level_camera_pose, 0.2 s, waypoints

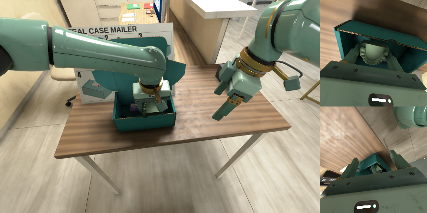R 164 289 275, -23 97 7, -29 0 -96, 91. L -29 395 349, -2 99 17, -99 0 -14, 74. Base. Head -8 48. Camera 461, 0 74 67, 100 0 0
R541572319477597507471500404091 L493599337498599517401500486074 B500500500 E500500

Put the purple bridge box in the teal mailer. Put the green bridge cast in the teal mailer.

R541572318477597507470499405091 L492609337498599517401500486064 E501500
